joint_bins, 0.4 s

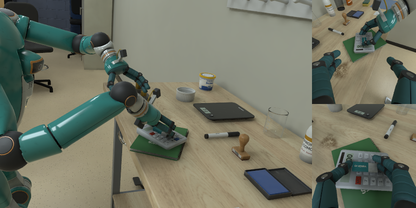R joints 29 51 5 101 -113 68 -110, 571 -340 48, 66 40 -64, 55 -83 5, 52, tips 0 -36 146, 12 27 146, -12 39 147. L joints 84 22 -58 96 -128 57 -67, 495 -205 126, 39 -69 -60, -90 -43 -9, 110, tips 0 64 145, 12 -63 147, -12 -63 146. Torso joints 470. Camera 263 -1123 454, 31 88 -36, 95 -30 9

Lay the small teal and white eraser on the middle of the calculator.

129 129 128 129 128 129 129 128 128 121 128 128 136 128 128 136 128 128 128 128 128 128 128 128 222 128 128 128 128 128 128 128 128 128 128
